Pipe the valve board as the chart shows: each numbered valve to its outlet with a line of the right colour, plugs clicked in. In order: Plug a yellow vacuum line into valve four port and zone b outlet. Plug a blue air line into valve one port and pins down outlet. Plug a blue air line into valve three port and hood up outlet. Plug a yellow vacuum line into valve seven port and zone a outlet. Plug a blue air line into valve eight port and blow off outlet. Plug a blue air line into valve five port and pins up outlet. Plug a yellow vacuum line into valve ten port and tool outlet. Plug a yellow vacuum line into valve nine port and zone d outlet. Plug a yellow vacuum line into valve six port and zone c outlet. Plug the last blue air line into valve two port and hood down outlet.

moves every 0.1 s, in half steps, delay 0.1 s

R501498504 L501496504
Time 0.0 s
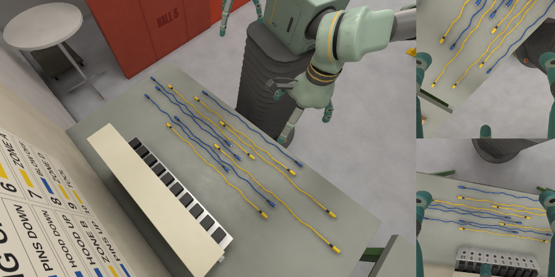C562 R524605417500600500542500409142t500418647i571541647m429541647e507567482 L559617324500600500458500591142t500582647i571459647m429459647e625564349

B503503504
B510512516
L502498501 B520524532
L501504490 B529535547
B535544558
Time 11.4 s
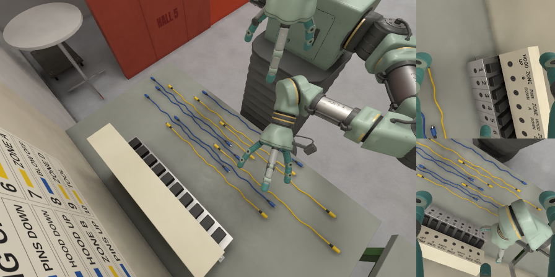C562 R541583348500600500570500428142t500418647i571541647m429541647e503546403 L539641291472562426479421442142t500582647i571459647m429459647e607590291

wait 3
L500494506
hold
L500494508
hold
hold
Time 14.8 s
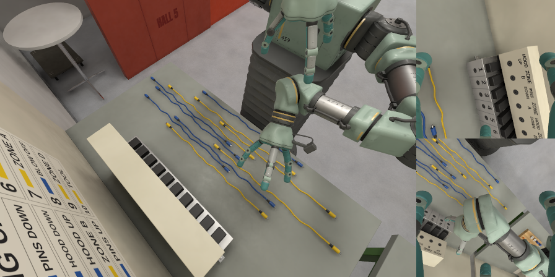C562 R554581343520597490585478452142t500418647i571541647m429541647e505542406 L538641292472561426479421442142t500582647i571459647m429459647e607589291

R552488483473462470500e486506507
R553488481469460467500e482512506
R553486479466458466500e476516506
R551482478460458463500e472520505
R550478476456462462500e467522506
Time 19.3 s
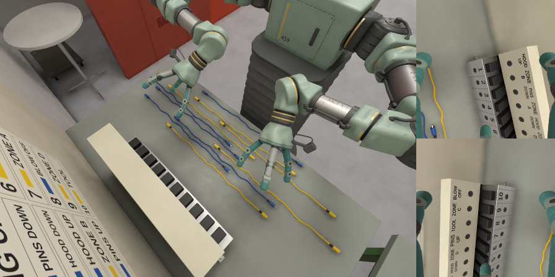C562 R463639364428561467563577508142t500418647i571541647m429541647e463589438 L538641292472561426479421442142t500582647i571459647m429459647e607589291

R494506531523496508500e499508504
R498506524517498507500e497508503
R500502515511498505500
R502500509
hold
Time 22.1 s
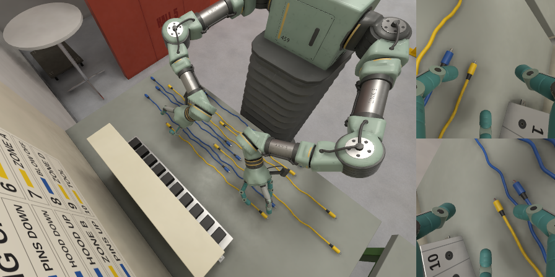C562 R458690371439572533564569466080t500448647i540523646m460523646e473615413 L546690282524572435525431432079t500552647i540477646m460477646e592617297

R499520502495530497500i505503501m495503501 L507520498505474503500t500498500i506497501m494497501
R501510502497516497500
L504500501502494501500
Rt500499500
R501496502500500500500
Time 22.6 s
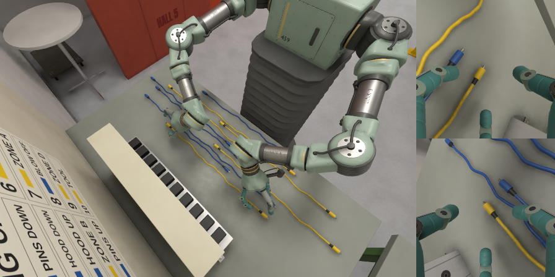C562 R458694371447575541559567454078t500453647i540523647m460523647e476618410 L547694282532574441536433435078t500548646i541477647m459477647e589619299

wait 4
R499496502 L502496501
hold
hold
hold
R489500503494500500500 L500498500500496500500t500496500i496502499m504502500
R474508503487500501500 L498500499500492500500t500490493i489506490m511506490
R453520506477502502500 L496502499500488500500t500488490i489506490
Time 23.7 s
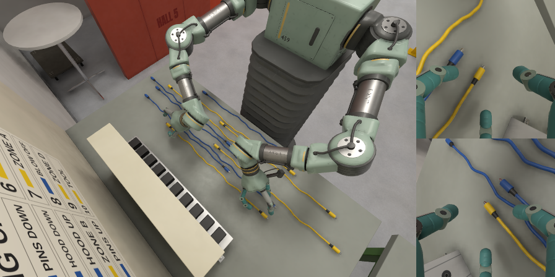C562 R457694371448575541559567454079t500452647i541524647m459524647e476618410 L547694282533575442536433435078t500547646i541477647m459477647e589619299

R440532507470502502500 L496502501498488499500t500488488i490506489m510506488
R447544506474502503500 L496500501498486499500t500490492i491505493m509505493
R461550500483500502500 L496500501500486500500t500493496i491505496m509505496
R471540486 L496498499500486500500m508505499
R468520473 L496500499500488500500t500497500i495503500m505503500
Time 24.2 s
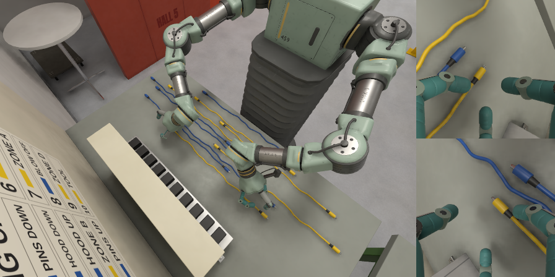C562 R447701372447579530557559443079t500452647i541524647m459524647e473624418 L546695281538574445542433439040t500529633i524486633m476486633e586619300

R469490467 L499502498500488500500t500496500i496502500m504502500
R480472474502500501500t500504500i496499499m504498499 L497502497500488500500t500494500
R515460491512500501500t500510493i489495490m510494490 L496502499500486500500t500496499i498501499m502501499
R552458506523500498500t500512490i490494490m510494490 L496500499499486502500t500493497i493504495m508505495
R567466514527502499500t500512488i489494489m511494489 L498500499499486502500t500500499i498501499m502501499
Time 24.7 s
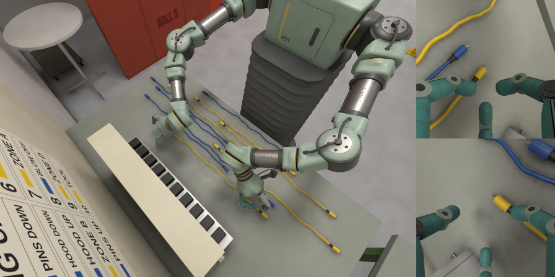C562 R443701367447579530557560444068t500457645i536521644m464521644e475625414 L545696281543574449547433442026t500522633i518490632m482490633e583620302

R562478515525502498500t500511492i490495494m510494494 L501500498500488500500t500497498i494503497m505503497
R541488509516502500500i491495497m509495497 L500500500500492500500t500501502i504498503m496498503
Rm506496499
Rt500502500i495497499m505497499
Rt500503499 Li502499501
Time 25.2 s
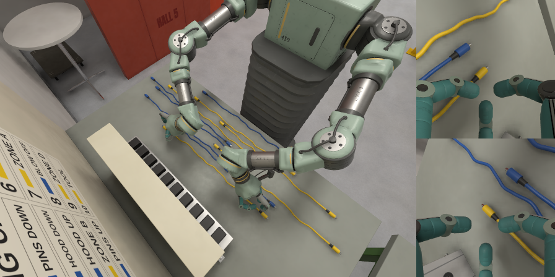C562 R453696369448574542557567453035t500473633i521513633m479512633e478623409 L545696280546574452551433446022t500520632i516491632m484491632e581621304

Rt500506500 Lm499499500
R501496502t500504499i498498498m502499498
Rt500507497i491495495m509495495
R499500504t500501499i498499499m502499499 L504500499
R494506507t500504498i494497497m506496497 L507508496
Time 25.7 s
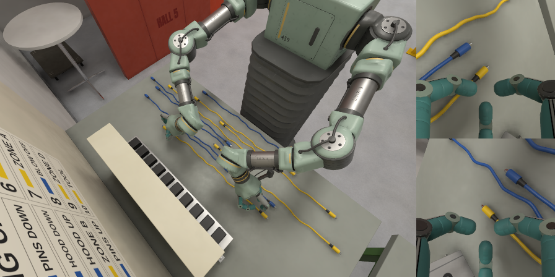C562 R453696369448574542557567453022t500479631i516509631m484509631e478623408 L544696280546574452551433446025t500520633i518490633m482490633e581621304

R488520513t500499502i504502503m496502503 L515522490
R480538520 L523540483
R477550523500498500500 L525552482
R480554520 L523556483
R486548515 L515550490
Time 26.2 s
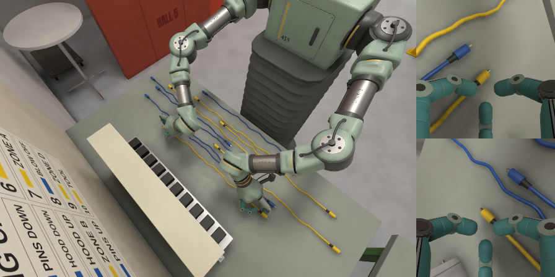C562 R450702371448574542557567453023t500480632i517510632m483510632e478627410 L547702278546574452551433446025t500520633i518490633m482490633e583625304

R493540511 L510540494
R496528507500500500500 L505528497
hold
R501508504
Rt500505500i497500500m504499500 Lt500495500i496500501m503500501
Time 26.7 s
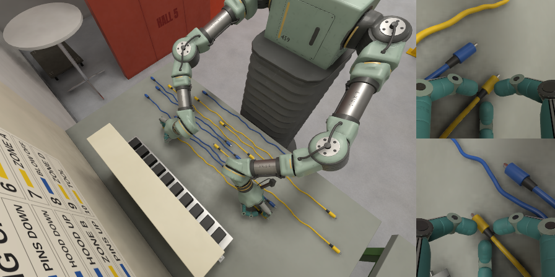C562 R448709372448574542558567453023t500480632i517509632m483509632e480632410 L548709276546574452551433446024t500520633i518492632m483491632e583630305

Rt500506500i496499501 Lm504501501
Rm505499500 Lt500495500i495500501
Rt500504500i496500501m504500501 Lt500496500i495500500m505501501
Rt500504500i495500500m504500501 Lt500496500i495500500m505500500
Rt500504500i495500500m504500500 Lt500496500i495500500m505500500
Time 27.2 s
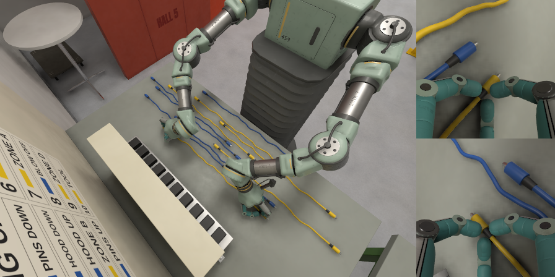C562 R448709372448575542558567453013t500486632i514505632m487506632e480632410 L548709276546575452551434446013t500514633i514495632m486495632e583631305

Rt500499500i495500500m505499500 Lt500501500i495500500m505501500
Ri495499500m501501500 Lt500501500i499498500m504501500
Rt500501500i498500499m503500499 Lt500498498i497500498m502500498
Rt500505497i495499496m506499496 Lt500495497i494501496m505501496
R501500504t500506497i494499495m507499495 L506502502t500494497i493501496m506501495
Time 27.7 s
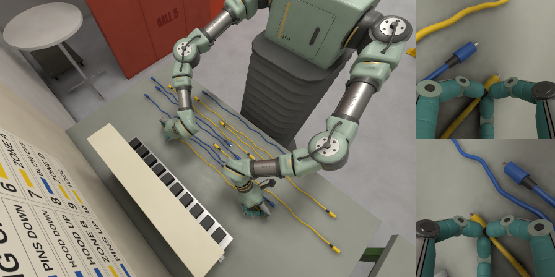C562 R448709372448575542558567453008t500487632i510504633m489504633e480632410 L548710276546575452551433446008t500513632i512496633m490496633e583631305

R501492502i493498495m507498495 L504492501i492502495m507502495
R504478501i492497494m508497494 L504478501m508502494
R506454500i491496493m509496493 L499454504i491504494m509503493
R509432498t500503499m510497494 L496432507t500496498i490504493
R513426499 L495426509m510503494
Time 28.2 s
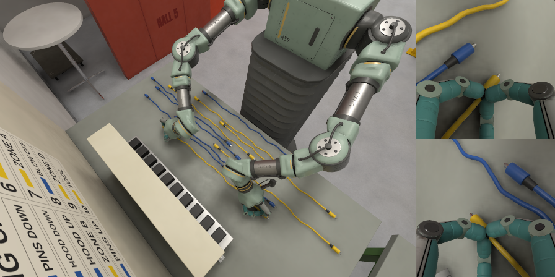C562 R448708372448574542558567453004t500492630i510504632m489504632e479631411 L548708276546575452551433446004t500508630i511496632m490496632e584629304

R513434497i490497493 L497434512
R509456498t500503499i490496493m510496493 L498454508
R504476499
hold
hold
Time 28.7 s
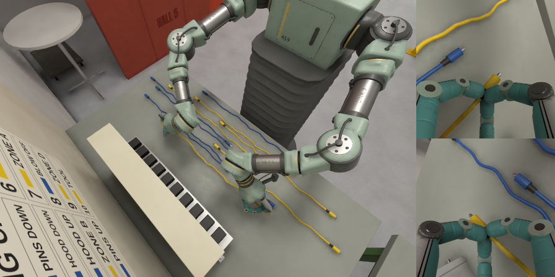C562 R449697371448574542558567453003t500493629i510504633m489505633e476623411 L548697277546574452551433446003t500507629i511496632m490497632e584621302

hold
L501496504t500498500m510504493
Li490504493
hold
L501496504
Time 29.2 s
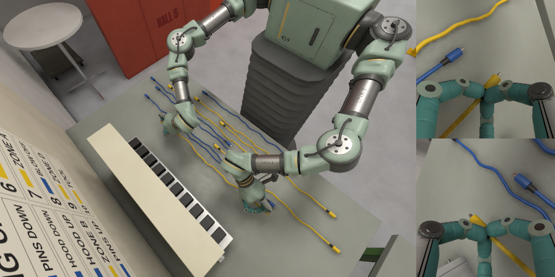C562 R449696371448574542558567453003t500493629i510504633m489505633e476623411 L547696277546574452551433446003t500507629i511496632m490496633e584621302

hold
hold
hold
hold
hold
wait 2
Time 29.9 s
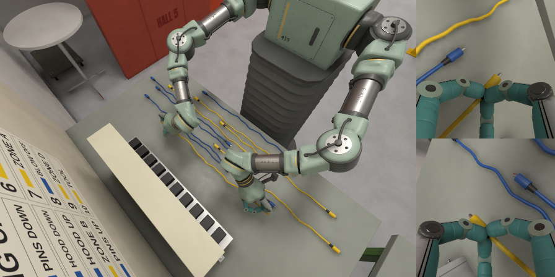C562 R449697371448574542558567453003t500493629i510504633m489505633e476623411 L547696277546574452551433446003t500507629i511496632m490497633e584621302

R507492498500494500500 L503490503500506500500
R514486493500488500500 L503480505500514500500
R525476482500474500500 L503460503500528500500
R538466473498462499500 L504442501499542502500
R549454463499446498500 L504420499501558502500
R557446457499436498500 L504406499501570502500
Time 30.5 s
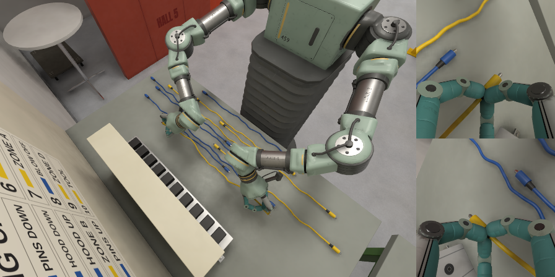C562 R453693368443575534564567462003t500493629i510504633m489505633e475621412 L547691277538574445542433439003t500507629i511496632m490497633e587618299

R562440452499430498500 L504396499502578501500e592460458
R567442452501428498500 L504394499502580501500
R572444449501426498500 L504396501502582499500
R575448443501426498500 L499398502502582501500
R582454435499424498500 L495404505502582501500
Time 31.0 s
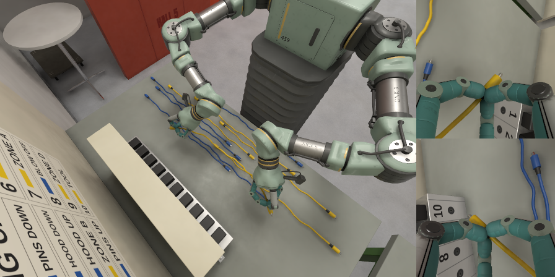C562 R465683357435576504575566496003t500493629i510504633m489505633e473616414 L547671276505576435505435424003t500507629i511496632m490497633e606609291

R590462427499424498500 L489410510502580501500
R599470415501426498500 L483422518500578500500
R608476407501428498500 L476434527500576500500
R612488399501436498500 L468452533500570500500
R611500395501442498500 L458468532500560500500
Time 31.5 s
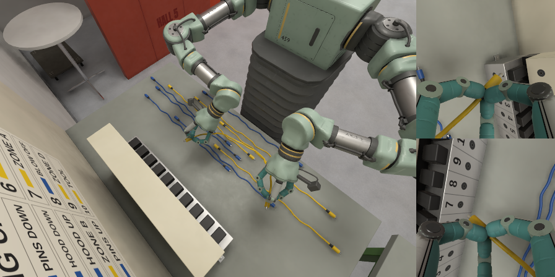C562 R484676340442577472569564534003t500494629i510503632m489504633e474616411 L543656279471577443465436432003t500507629i511496632m490497633e624605288

R594518386498450499500 L436484524500550500500
R574532379498458499500 L411494507500540500500
R537546384498472499500 L386504484500528500500
R504552393 L375510465
R480554412 L383516457
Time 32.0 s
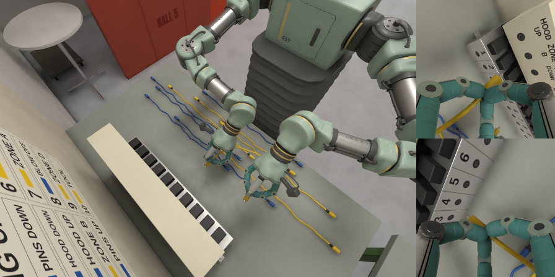C562 R500682316453577456556564553003t500494629i510503632m489504633e485622398 L527654281455577455446436445003t500506629i511496633m490496633e623606288

R470552428 L398522456
R466550441 L415528461
R464548447 L427532462498500501500
R468540458 L442530468
R473530470 L457524476
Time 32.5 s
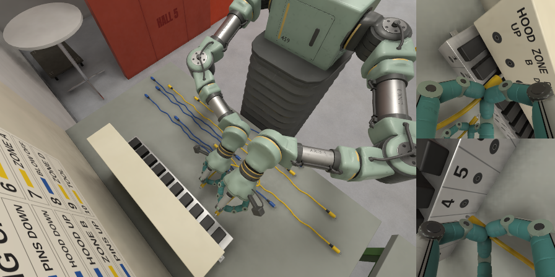C562 R494692301454577456555564554003t500494629i510503632m490504633e494628391 L508659272454577455445436446003t500506629i511496633m490496633e606610291

R481516485 L474514487
R491506495
hold
R501498504
hold
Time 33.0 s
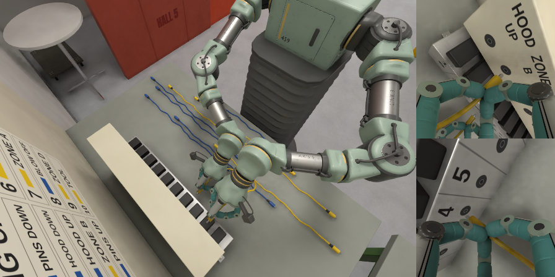C562 R492696298454577455555564554003t500494629i510503632m490504633e498630389 L503662269454576455445436446003t500506629i511496633m490496633e601613293

hold
hold
hold
R499498504
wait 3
R498500501
R494504498
R493508494 L496498501
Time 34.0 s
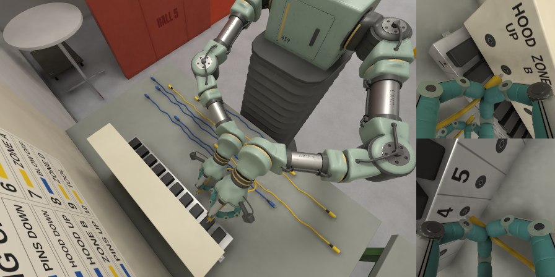C562 R491696298454577455555564553003t500494629i510503633m490504633e498630389 L503662269454576455445436446003t500506629i511496633m490496633e601613293

R492510492 L492500498
R494508492 L486502496
R494506492 L485504494
R496504493 L485506496
R496504493 L486506496
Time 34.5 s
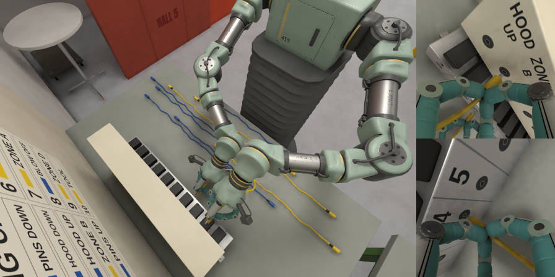C562 R490698296454577456555564554003t500494629i510503633m490505633e501631388 L501663268454576455445436446003t500506629i511496633m490496633e599613293

R495500495 L488504499
R497496495 L488502499
R497490495 L490500499
R500488494 L492496498
R500488494 L495492497
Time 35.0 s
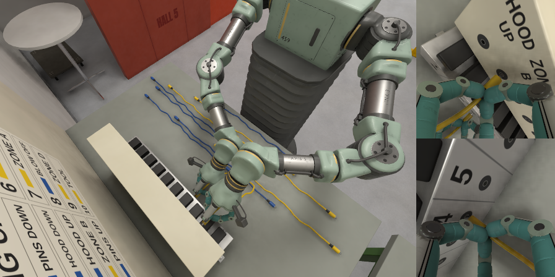C562 R489699294454577455555564554003t500494628i510504633m489505633e503632386 L499664267454577455445436446003t500506629i511496633m490496633e596614294

R498488493 L495490495
hold
hold
hold
hold
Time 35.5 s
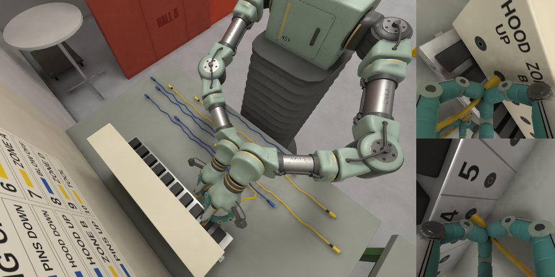C562 R490698293454577455555564554002t500495628i510505633m489505633e504631385 L499664266454577455445436446003t500506629i511495633m490496633e596614295

hold
hold
hold
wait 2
R489492501t500503499i488494491m512494491 L493496494t500497499i487506491m512506491
R484490500t500506497i483491486m517491486 L490496491t500493496i483509486m517509486
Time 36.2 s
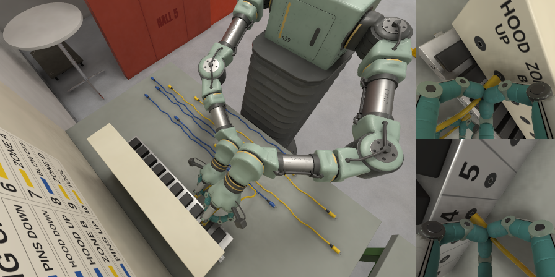C562 R490698293454577455555564554002t500495628i510505633m489505633e504631385 L498664266454577455445436446003t500506629i511495633m490496633e596614295

R477490494m518491485 L485496486i482509485m517509485
R474490489t500506496i482490485m518490485 L482494483m518510485
R476492489499500502500 Lt500494497
hold
R492496500 L497494497i482511485
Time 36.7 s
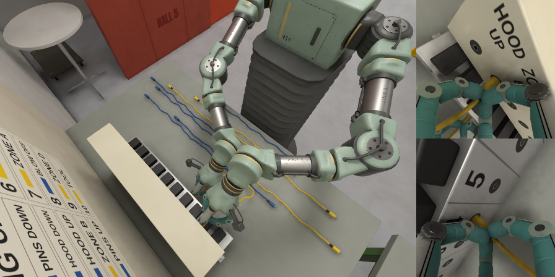C562 R488697292455577456555564554002t500497627i510506633m490506633e505631385 L497664265454577455445436446002t500503628i510494633m491494633e594614296

R497496503t500505497 L501496502
R502498509 L507498506
R505498512 L510500509
hold
hold
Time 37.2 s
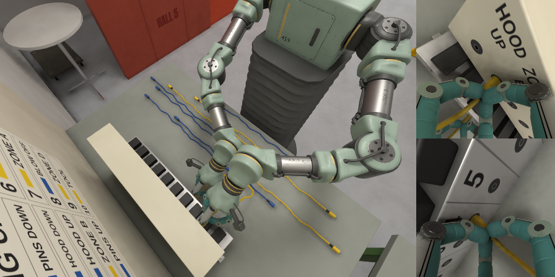C562 R488698292454577455555564554002t500496628i510505633m490505633e504631385 L497664265454576455445436446002t500504628i510495634m491495634e595614295

hold
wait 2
Lt500492495i481509483m519510483
R504494507t500506497i483492486m517492486 L504496507t500494496i483508485m517508485
R506494510t500500501i491496492m509496492 L508496508t500500499i490504492m509504492
R509492513t500491503i501502497m499502497 L509494513t500509503i501498497m499498497
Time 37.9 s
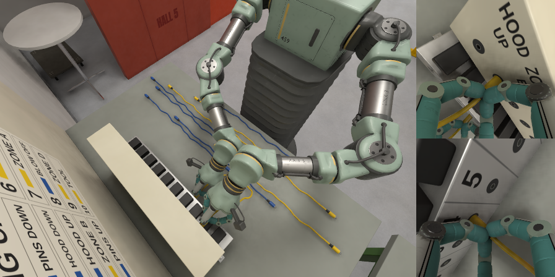C562 R488698293454577455555564554002t500495628i510504634m490505634e503631386 L498664265454576455446435446002t500505629i510496634m490496634e596614295

R510490515t500488504i505505499m495504499 L512490516t500511504i505495499m495495499
R516482519t500488504i506506500m495505500 L516482519t500511504i506493499m494494499
R517470521i506505501m495504501 L517472521m494495501
R525460531t500498500i503502500 L533466525i503498500m497498500
R535452549e461478523 L558462530
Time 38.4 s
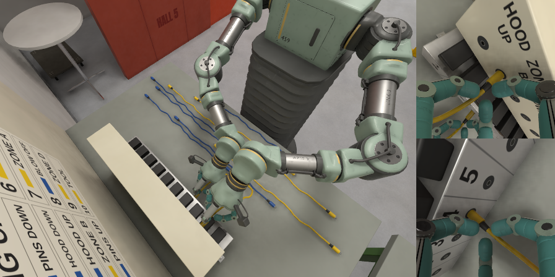C562 R490696295454576455555564554019t500482633i515509633m485509633e501630387 L500662267454576455446435447019t500518633i515491632m485491632e598613294

R546446570e450474532 L592460537
R551438588e445468537 L622458547
R550434600 L642458558
R542434608500502500500 L650464567500498500500
R516446618500510500500t500498500i502501500m498501500 L640482566501490498500t500502499i501499500m498499500
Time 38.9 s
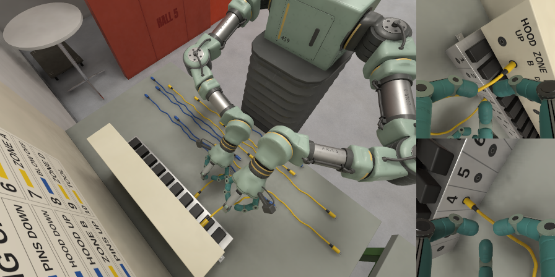C562 R497687305454576455555565553021t500482632i516510632m484510633e491625394 L514656273454576454446435447021t500519633i516490632m484491632e614609289

R480464631500524500500 L619510559501476498500
R443480638500536500500 L591536545502462499500t500501500
R417494641502546501500 L570552533500454500500
R408504637502554501500 L555560525500444500500
R407512632502564501500 L548562523498436499500
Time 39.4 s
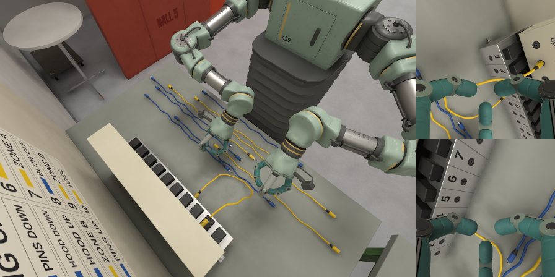C562 R495678332448576462562565544025t500480632i518511632m482511633e479620406 L541657284462576448455435438025t500520633i517490632m482490632e628608288

R416518622499572502500 L544562520498426499500
R424522608499580502500 L539556519498420499500e402502511
R434526592501584502500 L529550514498416499500
R443528576501586502500 L522544512498414499500
R451528566501584502500 L518540509498412499500
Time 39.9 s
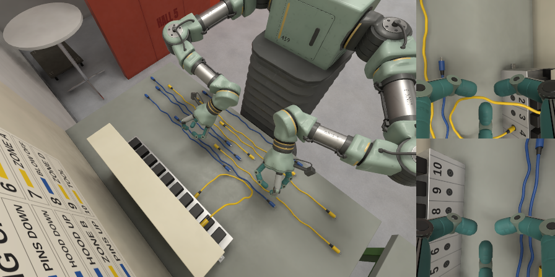C562 R479682354436576486574565515025t500480632i518511632m482511633e473618414 L550669287487576436485435426025t500520633i517489632m482490632e614610289

R458528557501584502500 L516536510496412499500
R463528552501584502500 L516534508496412499500
R467528545501584502500 L514532508496414499500
R471528540499580502500 L513530506498418499500
R474526535499572502500 L509526506498424499500
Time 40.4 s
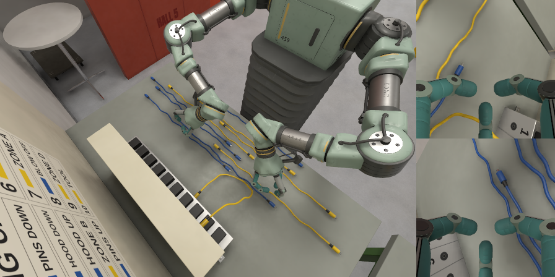C562 R469689368440575528568566469025t500480632i518511632m482511633e475615409 L555678289529575440532433433025t500520633i517489632m482490632e594605294

R480522528500558500500 L507520506500438500500
R486516521500544500500 L505514505500454500500
R492508514500528500500 L505508503500472500500
R498502508
hold
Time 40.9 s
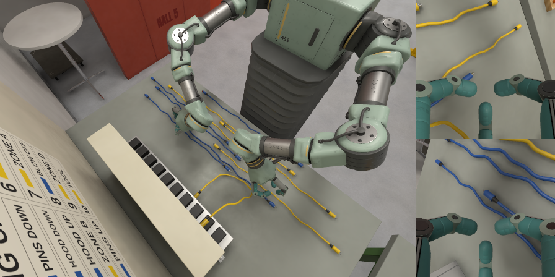C562 R465693374454574549551567446025t500480632i518511632m482511633e478616406 L556682290550574456555433451025t500520633i517489632m482490632e586605298

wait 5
L502498501
hold
hold
hold
B500499500
B500494500
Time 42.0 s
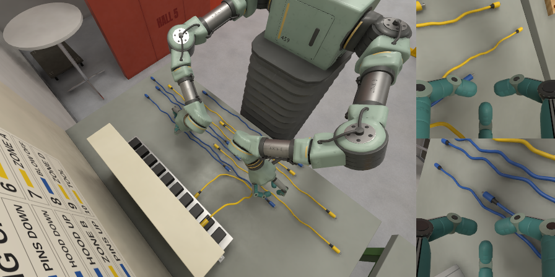C562 R465694374456574550549567444025t500480632i518511632m482511633e478616406 L557683290552574458557433453025t500520633i517489632m482490632e586605298

B501483500
B501469500
L494494509 B501456500
B502446500
B502439500
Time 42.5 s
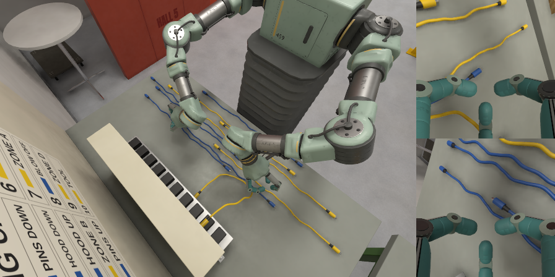C562 R458693381456574551549567444025t500480632i518511632m482511633e470616414 L550683296552575458558433453025t500520633i517489632m482490632e578605306

B502434501
B502433501
B503435501
B502440500
B502448500
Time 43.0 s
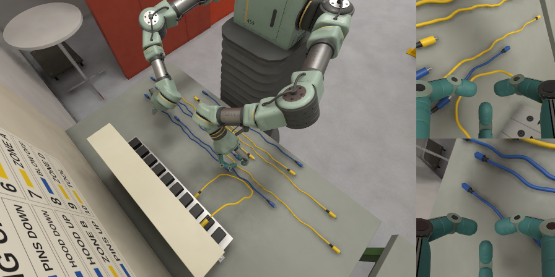C562 R434694403456574550549567444025t500480632i518511632m482511633e447616435 L526683319552574458557433453025t500520633i517489632m482490632e556605327

B501457500
B501469500
B500482500
hold
hold
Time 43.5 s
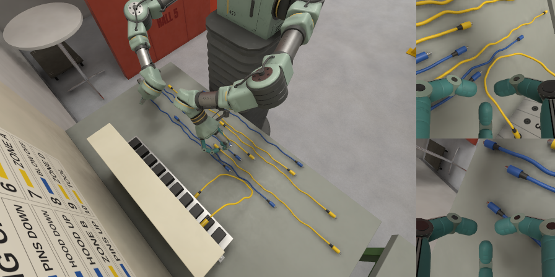C562 R419694417456575550549566444025t500480632i518511632m482511633e433616448 L512683333552574457557432453025t500520633i517489632m482490632e542605341

hold
hold
hold
hold
hold
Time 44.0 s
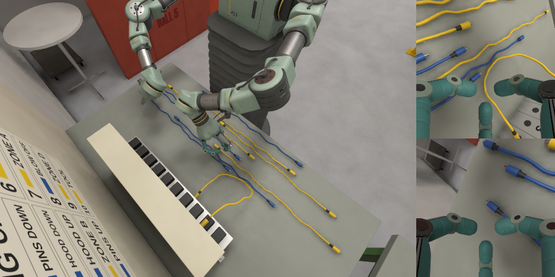C562 R421693416456574550549567444025t500480632i518511632m482511633e433616448 L513683332552574458557433453025t500520633i517489632m482490632e542605341

hold
hold
R500506506500498500500
R496518514500496500500
R492540529500494500500
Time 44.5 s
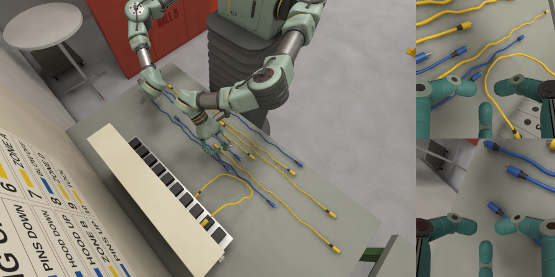C562 R420694417456574550549567444025t500480632i518511632m482511633e433616449 L513683332552574458557433453025t500520633i517489632m482490632e542605341

R488556536500492500500
R490566539500492500500
R490564530500492500500
R493554519
R495542511
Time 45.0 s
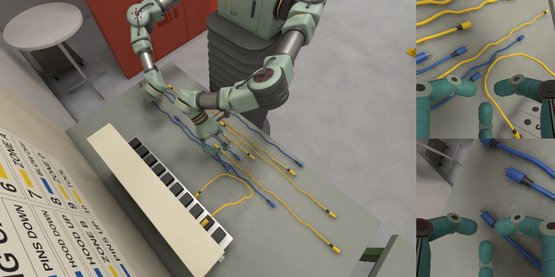C562 R418704422454574548552567447025t500480632i518511632m482511633e432624453 L512683332552574458557433453025t500520633i517489632m482490632e542605341

R498524506
hold
Rt500504501i496500501m503499501
Rt500505500i496500501m504499501
Rt500505500i496500501m505500501
